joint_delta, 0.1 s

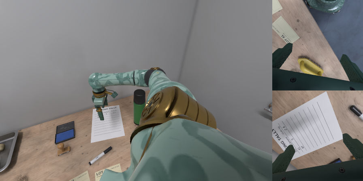R joints 34 72 -42 88 105 -98 21, 393 -514 168, -1 -1 -100, -32 95 0, 110. L joints 97 5 -113 102 113 -80 118, 348 -26 212, 0 0 -100, 0 100 0, 110. Torso joints 493. Camera 52 -84 686, 25 -77 -58, -95 -31 0

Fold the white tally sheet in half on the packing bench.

R521474517396492488332500 L500500500500501500500500
